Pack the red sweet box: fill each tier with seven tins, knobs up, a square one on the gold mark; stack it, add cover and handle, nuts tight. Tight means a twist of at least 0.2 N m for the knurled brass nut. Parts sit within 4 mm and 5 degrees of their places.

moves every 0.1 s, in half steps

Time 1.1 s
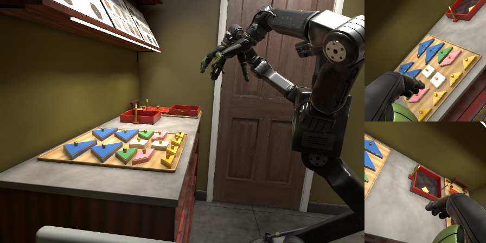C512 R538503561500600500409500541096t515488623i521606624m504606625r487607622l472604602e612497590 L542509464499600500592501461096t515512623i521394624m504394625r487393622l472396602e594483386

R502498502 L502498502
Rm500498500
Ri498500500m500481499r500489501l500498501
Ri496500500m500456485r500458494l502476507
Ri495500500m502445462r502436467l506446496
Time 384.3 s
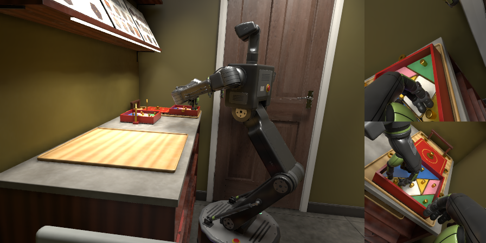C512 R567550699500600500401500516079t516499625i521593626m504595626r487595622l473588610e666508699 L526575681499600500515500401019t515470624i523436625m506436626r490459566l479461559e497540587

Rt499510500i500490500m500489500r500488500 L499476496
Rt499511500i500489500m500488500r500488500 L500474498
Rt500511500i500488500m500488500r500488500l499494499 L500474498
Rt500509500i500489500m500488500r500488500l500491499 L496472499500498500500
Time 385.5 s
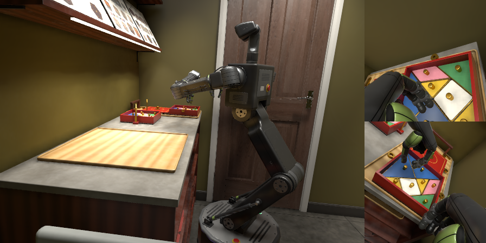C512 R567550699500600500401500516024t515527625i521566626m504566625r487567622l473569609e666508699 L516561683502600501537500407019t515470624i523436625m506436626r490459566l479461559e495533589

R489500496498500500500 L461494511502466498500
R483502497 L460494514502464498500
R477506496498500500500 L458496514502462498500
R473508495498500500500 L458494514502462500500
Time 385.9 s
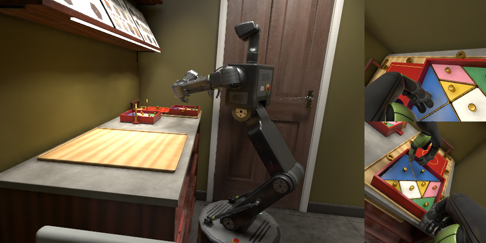C512 R562551698500600498401500516024t515528624i521566626m504566625r487567622l473569609e663507701 L506560687504600503563500423019t515470624i523436625m506436626r490459566l479461559e497531592

R469508496496502501500 L460494514502462500500
R466508494 L461496511502466500500
R466508494498500502500 L465498510502468500500
R469508496496500503500 L467498508504470499500
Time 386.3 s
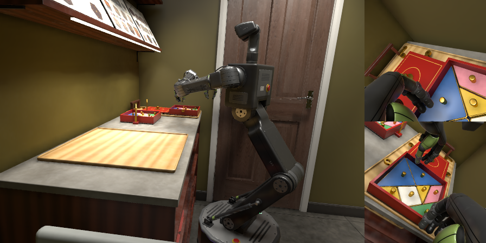C512 R555553698499600496401500516024t515528624i521566626m504566625r487567622l473569609e656507704 L498560690503600505581500441019t515470624i523436625m506436626r490459566l479461559e500530597

R469510496496500501500 L467500508504472499500
R467514496496500501500 L467504510504470499500e512482520
R463516497 L467506510502470500500e512472522
R461518497496502501500 L465506508502472500500e514472522
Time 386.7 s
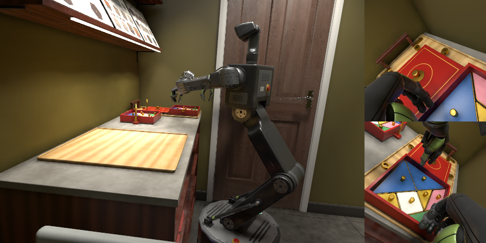C512 R549556698499600493401500516024t515528624i521566626m504566625r487567622l473569609e649507706 L491561692503600507591500458019t515470624i523436625m506436626r490459566l479461559e503526601

R458518495496502501500 L467504510504472499500e516472521
R457520496496500501500 L469506508504474499500e516474521
R460520495496500501500 L475506507502478500500e520478521
R465516496496500503500 L479504506502480500500e524482520
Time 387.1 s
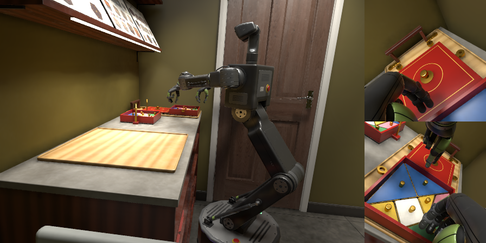C512 R538562697499599489401501517024t515528624i521566626m504566625r487567622l473569609e640508708 L483563695502600510597500478019t515470624i523436625m506436626r490459566l479461559e506521605

R471512497 L484504503502484500500e522488518
R481508497498502502500 L490502500502490500500e512490512
R489506496 L494500499502494500500e510492508
R495500497500500500500
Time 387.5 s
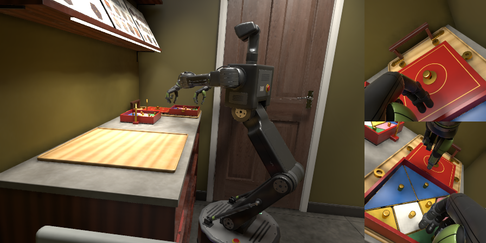C512 R535564697498599488402500518024t515528624i521566626m504566625r487567622l473569609e636509709 L481564696502599511599500485019t515470624i523436625m506436626r490459566l479461559e508519607

hold
R501498496 L501502496
hold
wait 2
Lt500504501i500495501m500498500r500501500
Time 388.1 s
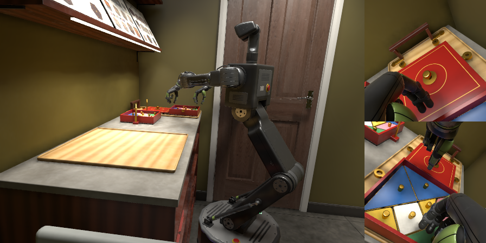C512 R535564697498599488402500517024t515528624i521566626m504566625r487567622l473569609e635509709 L481564696502599511599500485019t515470624i523436625m506436626r490459566l479461559e509518607

Lt500515502i500482503m500488502r500502511l500501504
Lt500530501i499468501m499474502r499492537l501501523
Lt500535498i498467498m498469501r497458553l497481544
Lt500528496i497477496m498471498r498441543l492445542
